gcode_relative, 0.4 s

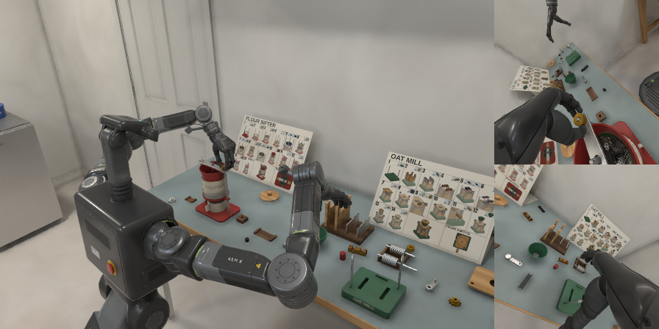R 460 -380 272, 0 0 -100, 100 0 0, 96, tips 13 -27 114, 21 122 114, 4 122 115, -13 123 111, -29 119 91. L 530 154 245, 2 -2 -100, -3 100 -2, 24, tips 15 -27 125, 24 -66 125, 7 -65 126, -10 -43 56, -22 -42 51. Base. Camera -407 -965 991, 61 64 -46, 70 -71 -6

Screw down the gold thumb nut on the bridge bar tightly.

T2 G91 G1 X0.0 Y0.0 Z0.0 A0.0 B0.0 C0.0 S33.0
T2 M100 (thumb) 0.0 3.3 0.3
T2 M100 (index) -0.1 -2.8 0.0
T2 M100 (middle) 0.0 -5.4 0.0
T2 M100 (ring) 0.3 1.2 5.4
T2 M100 (little) 0.3 2.1 4.5
